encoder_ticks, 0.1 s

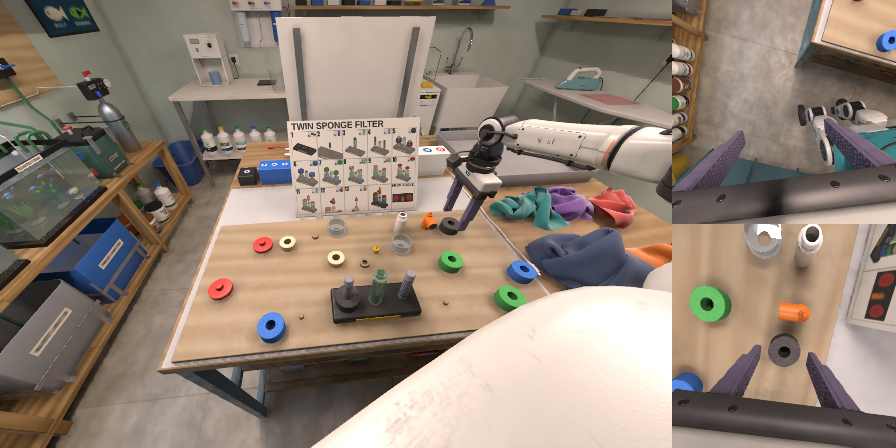R joints 106 79 -119 75 -83 77 -73, 415 -594 916, 1 0 -100, 92 -39 1, 74. L joints 28 101 9 137 -54 106 -129, 231 335 1129, 0 0 -100, 0 -100 0, 128. Torso joints 403. Base. Head -29 44. Camera 142 -39 1376, 63 -34 -70, -48 -88 0
3248,2951,692,2897,1100,2923,1215,74,2366,3200,2151,3610,1428,3257,575,128,403,0,0,2048,1722,2550

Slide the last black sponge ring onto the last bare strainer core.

3208,2933,683,2881,1112,2884,1213,74,2368,3199,2149,3610,1427,3258,575,128,403,0,0,2048,1722,2550
